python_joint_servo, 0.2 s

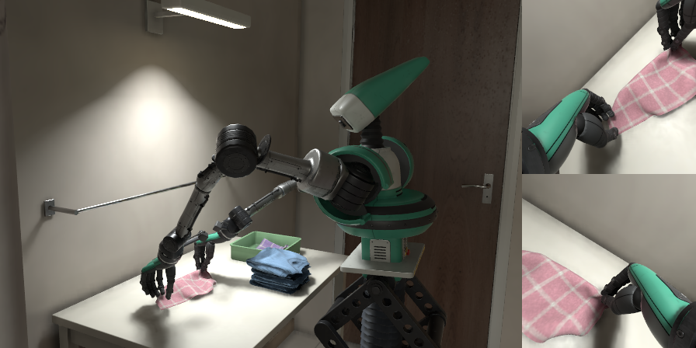R joints 82 16 -104 84 33 -60 97, 564 51 864, 12 15 -98, 99 -5 11, 0, tips 16 41 124, 22 51 126, 7 50 126, -12 47 122, -28 49 109. L joints -57 142 15 93 -28 1 157, 548 275 862, -2 -6 -100, -95 32 0, 21, tips 15 -29 124, 21 -64 126, 4 -65 125, -12 -65 121, -28 -67 109. Torso joints 294. Base. Camera -242 1321 1414, 42 -90 -15, -91 -42 1
right.servo_j([1.430, 0.274, -1.807, 1.473, 0.570, -1.047, 1.697])
right.gripper.move(0.000)
right.move_thumb(0.016, 0.041, 0.124)
right.move_index(0.022, 0.051, 0.126)
right.move_middle(0.007, 0.050, 0.126)
right.move_ring(-0.012, 0.047, 0.122)
right.move_little(-0.028, 0.049, 0.109)
left.servo_j([-0.988, 2.476, 0.261, 1.629, -0.495, 0.017, 2.748])
left.gripper.move(0.021)
left.move_thumb(0.015, -0.029, 0.124)
left.move_index(0.021, -0.064, 0.126)
left.move_middle(0.004, -0.065, 0.125)
left.move_ring(-0.012, -0.065, 0.121)
left.move_little(-0.028, -0.067, 0.109)
torso.move(0.294)
base.move(0.000, 0.000, 0.000)

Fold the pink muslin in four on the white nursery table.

right.move_thumb(0.020, 0.079, 0.102)
right.move_index(0.019, 0.029, 0.114)
right.move_middle(0.005, 0.038, 0.119)
left.servo_j([-1.033, 2.472, 0.288, 1.606, -0.499, 0.011, 2.732])
left.move_thumb(0.015, -0.029, 0.125)
left.move_index(0.021, -0.065, 0.126)
left.move_middle(0.004, -0.065, 0.126)
left.move_ring(-0.012, -0.065, 0.122)
